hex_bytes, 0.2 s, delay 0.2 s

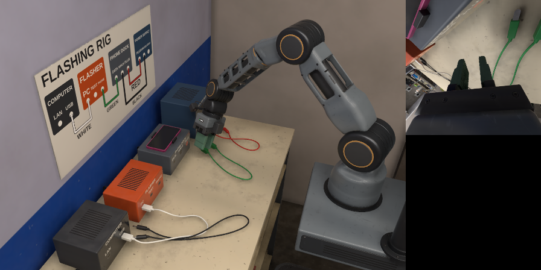R 4 789 1091, -28 92 -28, 63 40 67, 24. Base. Camera 871, 0 57 82, 100 0 0

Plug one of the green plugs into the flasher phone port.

86F93585883880684BBEF800800800
